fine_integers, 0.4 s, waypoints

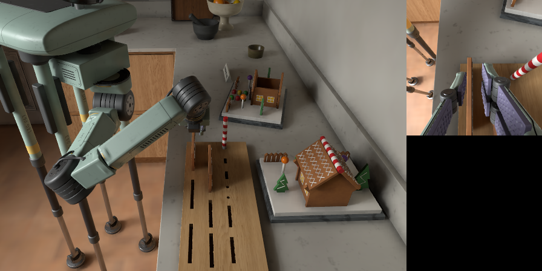R 530 30 127, -32 54 -78, 86 52 0, 21. Base. Camera 978 -648 682, -43 69 -59, 85 53 0
53050,3040,12673,-12375,-21937,-4414,2088,0,0,0

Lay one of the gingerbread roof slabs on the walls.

53178,1689,11809,-12154,-21837,-4422,2089,8,16,-1
